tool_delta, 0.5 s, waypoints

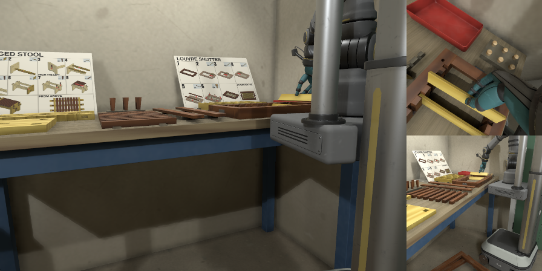R 378 25 1068, -59 81 5, 79 55 27, 2, tips 13 31 104, 18 45 105, 3 46 105. Base. Camera 893, 0 17 99, 100 2 0

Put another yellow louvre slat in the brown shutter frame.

R498500507499502501498t501508498i499495498m500498499 B500500500
